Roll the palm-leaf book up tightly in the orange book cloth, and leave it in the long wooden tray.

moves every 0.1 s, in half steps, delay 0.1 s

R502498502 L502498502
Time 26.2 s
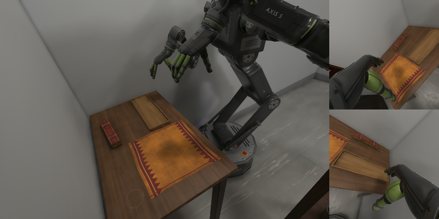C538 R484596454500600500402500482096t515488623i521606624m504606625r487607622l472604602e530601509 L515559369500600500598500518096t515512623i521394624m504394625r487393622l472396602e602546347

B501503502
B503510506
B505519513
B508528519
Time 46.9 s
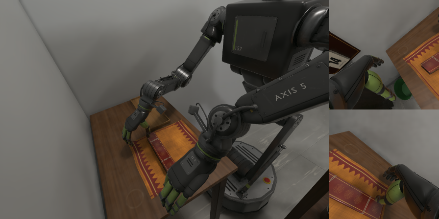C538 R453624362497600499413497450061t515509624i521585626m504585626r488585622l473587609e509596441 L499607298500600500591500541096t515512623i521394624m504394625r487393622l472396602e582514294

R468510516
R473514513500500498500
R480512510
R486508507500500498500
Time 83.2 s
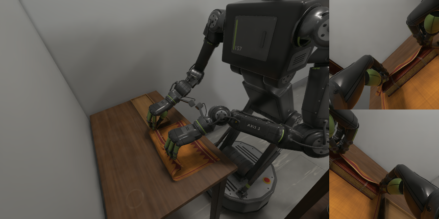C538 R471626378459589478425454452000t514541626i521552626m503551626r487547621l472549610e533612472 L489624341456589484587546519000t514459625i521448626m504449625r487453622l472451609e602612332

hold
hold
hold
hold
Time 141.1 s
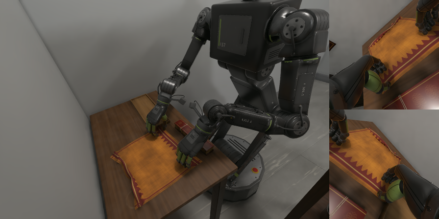C538 R475637382499600500425499433034t515522624i521572625m504571625r487572621l473574609e511607471 L505636343499600500588501547034t515478624i521428625m504429625r488428622l473426609e599614353

R502504502 L500504500
R502504502 L502504502
R500504502 L502504502
R500506502 L502504502
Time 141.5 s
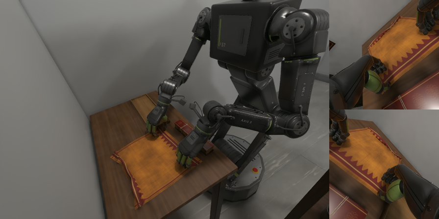C538 R475638382499600500426499433034t515522624i521572625m504571625r487572621l473574609e511607471 L505637342499600500588501547034t515478624i521428625m504429625r488428622l473426609e599614354

L502506502
hold
Lm501500500
Rt501500500
R502506502500500502500 Lt501500501
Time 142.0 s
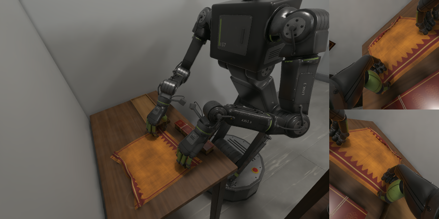C538 R475638382499600500426499433034t515522624i521571625m504571625r487572621l473574609e511607471 L505637342499600500588501547034t515478624i521428625m504429625r488428622l473426609e599614354

Lt501498500r500505500l500505500
Lt501493499i500503500m500501500
Lt501492499i500504500m500502500
Li500503500r500502500
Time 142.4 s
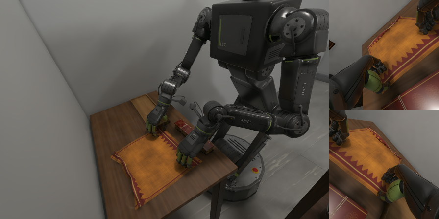C538 R475638382499600500426499433034t515522624i521571625m504571625r487572621l473574609e511607471 L505637342499600500588501547031t515475624i521430625m505429625r488432622l473430609e599614354

Lt500497500m500502500r500502500l500502500
Lr500503500l500503500
Lt500501500m500502500
Lt500502500
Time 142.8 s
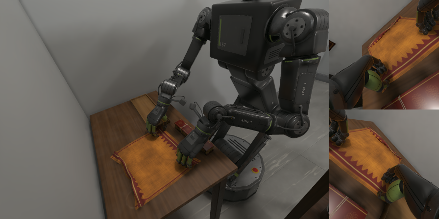C538 R475638382499600500426499433035t515522624i521571625m504571625r487572621l473574609e511607471 L505637342499600500588501547024t515470623i521431625m505431625r488435622l473433609e599614354

Lr500501500
Lt500503501
Rt501501500i500499500m500499500r500499500l500499500
Rt500505500i500495500m500495500r500495500l500495500 Lt500498500i500502500
R502504502 Lt500494499i500505500m500502500l500501500
Ri500495500m500495500r500495500l500495500 Lt500493498i500505499
Rt500505500i500495500m500495500r500495500l500495500 Li500505499m500503499r500501500l500502500
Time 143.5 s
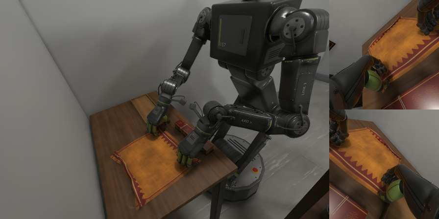C538 R475638382499600500426499433029t515524624i521567625m504567625r487568621l472570609e511607471 L505638342499600500588501547020t515468623i521434625m505433625r488436622l473434609e599614354

Rt500505500i500495500m500495500r500495500l500495500 Lt500495499i500504499m500503499r500502500l500502500
Ri500495500m500495500r500495500l500495500 Lm500502500
Rt501506500i500495500m500495500r500495500l500495500 Lt500498500
Rt501507500i500495500m500495500r500495500l500495500 L502504502t500499500i500502500m500501500r500502500l500501500
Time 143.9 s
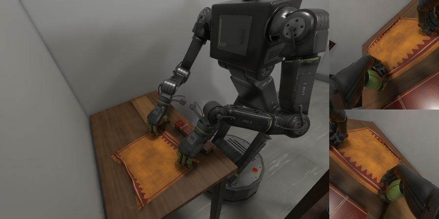C538 R475638382499600500426499433021t514525625i521562626m504561625r487562621l472564609e511607471 L505638342499600500588501547010t516462622i521438624m505437624r488438622l473436609e599614354

Rt501507500i500494500m500495500r500495500l500495500 Lt500499500m500501500l500502500
Rt500508499i500494500m500495500r500495500l500495500
R500504500t500509499i500494500m500495500r500495500l500495500 Lm500501500r500501500
Rt500508499i500494500m500495500r500495500l500495500 L502506502t500499500i500501500
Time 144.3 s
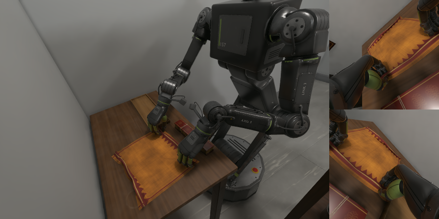C538 R475638382499600500426499433010t515530625i521555626m504555625r487556622l472558609e511607471 L505638342499600500588501547008t516462622i521439624m505438624r488440622l473438609e599614354

Rt500507500i500494499m500495500r500495500l500495500 Lm500501501r500501500
Rt500506500i500494499m500495500r500495500l500495500 L504504503t500498500l499501500
Rt500506500m500495500r500495500l501495500 Li500501501m499501501r500501500
Rt501507500 Li500502500r500501500l500502500
